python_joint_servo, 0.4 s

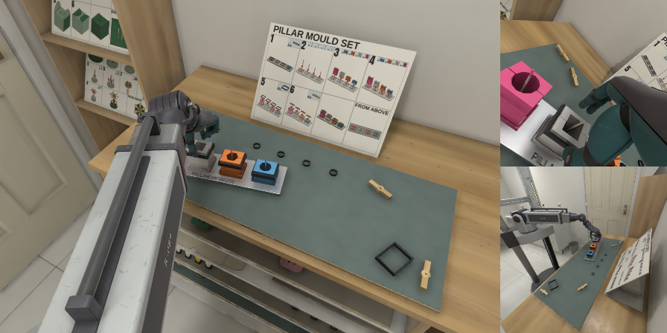R joints -46 84 49 -15 -48 22, 508 449 108, 3 -1 -100, 87 50 3, 62, tips 15 9 122, 24 86 123, 6 86 123, -8 30 74, -18 31 66. Torso joints 708. Base. Camera 158 -107 710, 46 49 -74, 70 -71 -3
arm.servo_j([-0.808, 1.471, 0.049, -0.261, -0.841, 0.390])
arm.gripper.move(0.062)
arm.move_thumb(0.015, 0.009, 0.122)
arm.move_index(0.024, 0.086, 0.123)
arm.move_middle(0.006, 0.086, 0.123)
arm.move_ring(-0.008, 0.030, 0.074)
arm.move_little(-0.018, 0.031, 0.066)
torso.move(0.708)
base.move(0.000, 0.000, 0.000)

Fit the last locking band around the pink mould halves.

arm.servo_j([-0.577, 1.492, 0.027, 0.093, -0.832, -0.180])
arm.gripper.move(0.064)
arm.move_thumb(0.015, 0.008, 0.122)
arm.move_middle(0.006, 0.087, 0.123)
arm.move_ring(-0.008, 0.032, 0.078)
arm.move_little(-0.018, 0.032, 0.070)
